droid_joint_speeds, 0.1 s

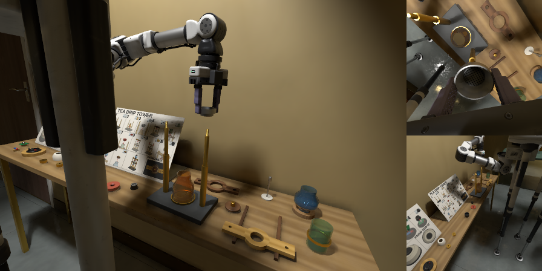R joints -30 107 67 129 63 96 24, 497 -214 348, 0 0 -100, 79 -61 0, 55. Torso joints 658. Base. Camera -72 -369 432, 92 26 -28, 29 -96 6

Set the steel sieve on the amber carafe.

[-0.51, -0.27, 0.01, 0.45, 0.13, -0.01, 0.13, 0.60, 0.000, 0.000, 0.000, 0.00]
